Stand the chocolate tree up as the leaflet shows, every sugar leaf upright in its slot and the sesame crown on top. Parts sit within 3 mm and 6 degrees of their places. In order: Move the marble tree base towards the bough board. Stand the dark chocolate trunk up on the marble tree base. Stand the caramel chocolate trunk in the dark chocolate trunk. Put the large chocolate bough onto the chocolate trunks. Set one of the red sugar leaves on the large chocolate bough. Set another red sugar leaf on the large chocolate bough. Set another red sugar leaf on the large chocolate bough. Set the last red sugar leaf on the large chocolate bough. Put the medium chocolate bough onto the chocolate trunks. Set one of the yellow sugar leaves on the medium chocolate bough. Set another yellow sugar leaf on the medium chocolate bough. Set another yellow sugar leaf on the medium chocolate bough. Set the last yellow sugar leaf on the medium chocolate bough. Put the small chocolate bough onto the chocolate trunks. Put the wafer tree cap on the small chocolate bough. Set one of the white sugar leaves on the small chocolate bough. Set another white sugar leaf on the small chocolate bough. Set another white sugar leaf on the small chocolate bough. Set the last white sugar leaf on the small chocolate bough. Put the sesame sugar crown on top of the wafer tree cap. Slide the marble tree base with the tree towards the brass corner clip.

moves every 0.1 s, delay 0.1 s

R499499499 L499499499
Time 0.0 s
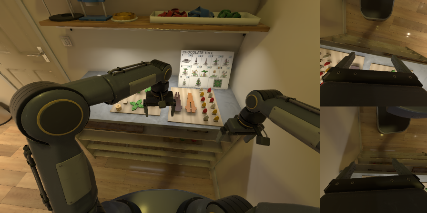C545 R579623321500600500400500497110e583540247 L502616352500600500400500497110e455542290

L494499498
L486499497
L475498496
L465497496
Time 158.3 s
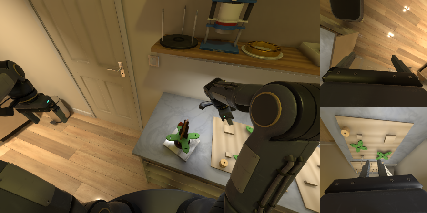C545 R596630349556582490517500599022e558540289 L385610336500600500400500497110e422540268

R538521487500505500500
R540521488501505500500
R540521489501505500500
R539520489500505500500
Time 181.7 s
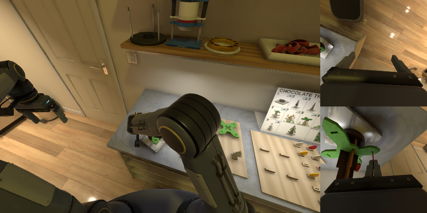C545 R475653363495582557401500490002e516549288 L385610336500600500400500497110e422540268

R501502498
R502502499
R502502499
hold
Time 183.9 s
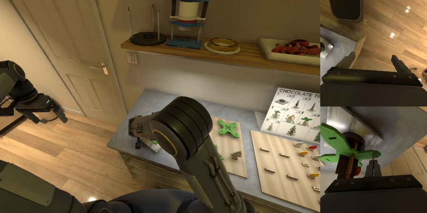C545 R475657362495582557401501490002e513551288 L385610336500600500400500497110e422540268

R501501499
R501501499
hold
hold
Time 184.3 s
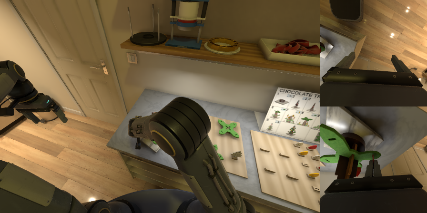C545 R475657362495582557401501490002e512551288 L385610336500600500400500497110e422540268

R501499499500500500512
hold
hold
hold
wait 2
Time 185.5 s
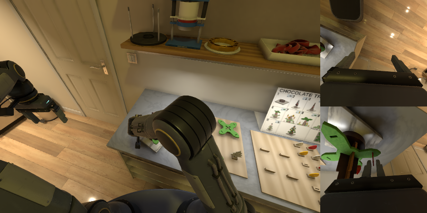C545 R475652362495582557401501490014e518548287 L385610336500600500400500497110e423540268

R502454501
R502452500
R501452498
R502453498
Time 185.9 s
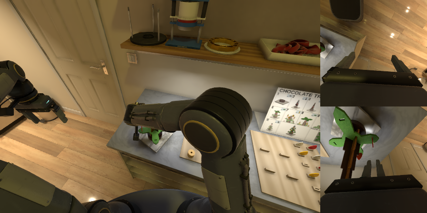C545 R475635362494582557401501490014e527543286 L385610336500600500400500497110e422540268

R507460497500502500500
R515469495500506500500
R527482491500511500500
R538493488500515500500
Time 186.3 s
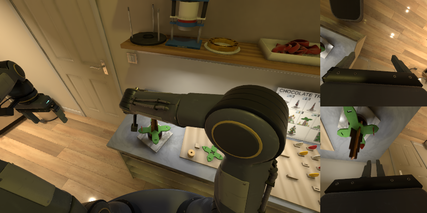C545 R479617361498582557400500496014e537538280 L385610336500600500400500497110e422540268

R542499487500517500500
R543500486500518500500
R542500486500518500500
R543500485500518500500
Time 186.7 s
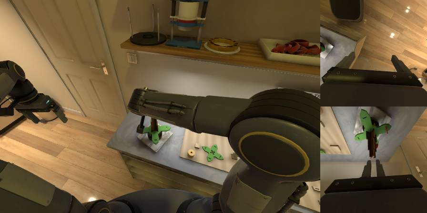C545 R496617356511582556402500520014e544536274 L385610336500600500400500497110e422540269

R543501485500518500500
R543501485500517500508
R543500486500517500500
R542500486500518500500
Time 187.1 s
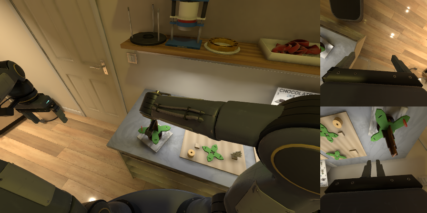C545 R514617350525582551410500544014e551534270 L385610337500600500400500497110e422540269

R542500486500518499500
R542501486500517499500
R544505490500515500500
R546509493500514500500
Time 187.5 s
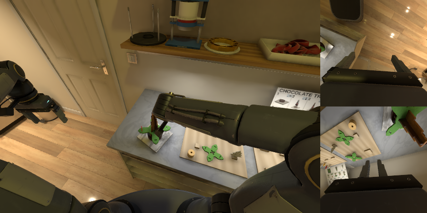C545 R532618345537582544424500565022e558534267 L385610337500600500400500497110e422540269

R548512495500514500500
R546511495500513500500
R545511495500513500500
R546511496500513500500
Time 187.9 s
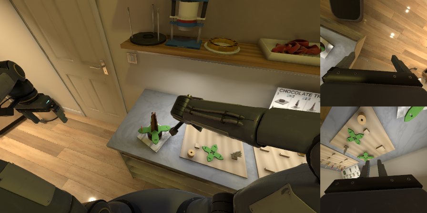C545 R549622343544582536437500577022e563535266 L385610337500600500400500497110e422540269

R546511496500513500500
R547511495500513500500
R546511496500513500500
R546512495500513500500
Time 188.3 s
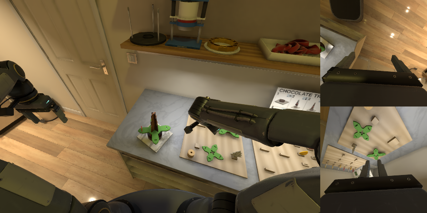C545 R571628342550583526455500589022e567535267 L385610337500600500400500497110e422540269

R546511495500513499500
R547511494500513499500
R546512495500513500500
R545513496500513500500
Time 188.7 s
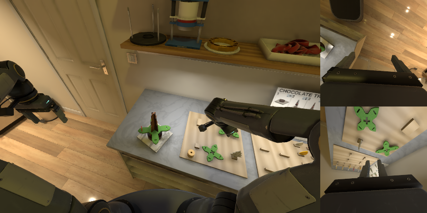C545 R588632340554582516471500596022e567536270 L385610337500600500400500497110e422540269

R545512496500513500500
R545511495500513500500
R545511495500512500500
R545512495501512500500
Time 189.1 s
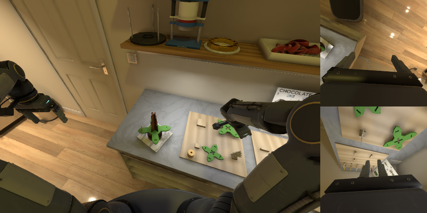C545 R608638339556583505490501600022e566537278 L385610337500600500400500497110e422540269

R545511495501513500500
R544511494500513500500
R544511494500513500500
R543511494500512500500
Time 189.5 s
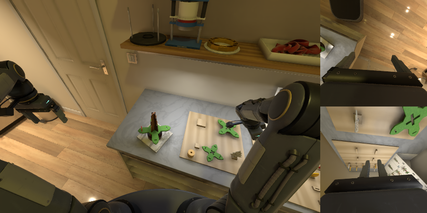C545 R629644337556583493512501599022e568543293 L385610336500600500400500497110e422540268

R544512494500512499500
R543512494500512499500
R532509495501510500500
R519505497501506500500
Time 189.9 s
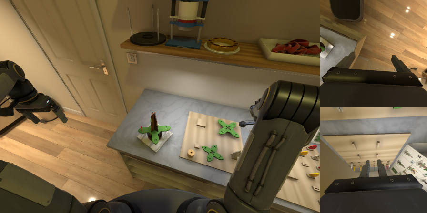C545 R647649335554582482530501595022e574551303 L385610336500600500400500497110e422540268

R509502498
R502500499
R499499499500500500500
hold
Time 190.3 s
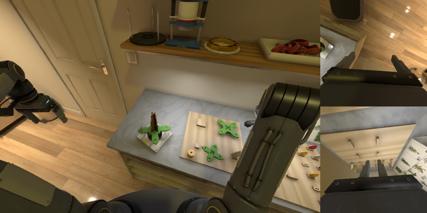C545 R651650334553582481533500594022e575552304 L385610336500600500400500497110e422540268

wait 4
R499499500
hold
hold
hold
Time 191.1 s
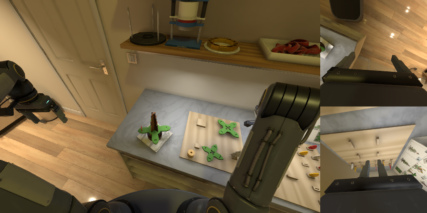C545 R650650335553582481533500594022e575552304 L385610336500600500400500497110e422540268

B499498500
B496490500
R501500498 B492479501
B488467501
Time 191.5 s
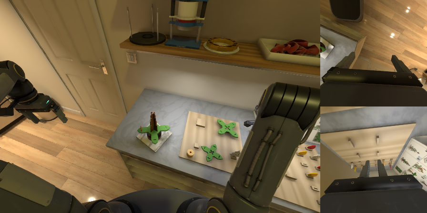C545 R651649334554582481533500594022e577552303 L385610336500600500400500497110e423540268

B484457501
B481450501
B479444501
B477440501
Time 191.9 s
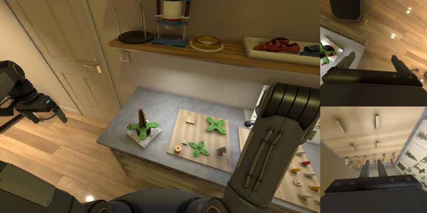C545 R651650334553582481533500594022e576552304 L385610336500600500400500497110e423540268

B476439501
B477439501
B477440501
B480446501
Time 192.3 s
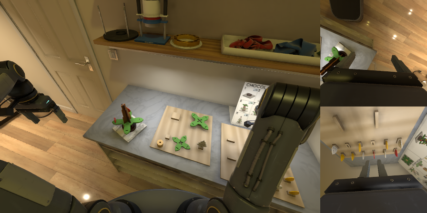C545 R650650334553582481533500594022e575552304 L384610336500600500400500497110e421540268

B482452501
B486462501
B489472500
B493483500
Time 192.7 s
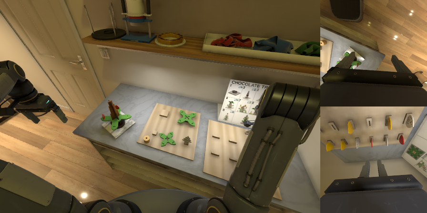C545 R650650335553583481533500594022e574552304 L384610337499600500400499497110e421540269

hold
hold
hold
hold
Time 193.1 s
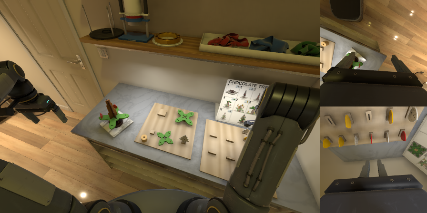C545 R650650335553582481533500594022e576552304 L385610336500600500400500497110e422540268

hold
hold
hold
R500504499
R500510499
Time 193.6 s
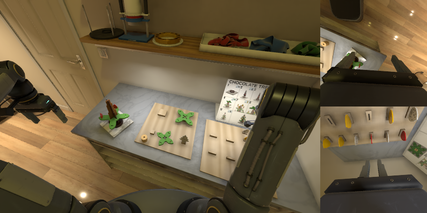C545 R650650334553582481533500594022e575552304 L385610336500600500400500497110e422540268

R499517499
R499522500
R499524499
R499523499
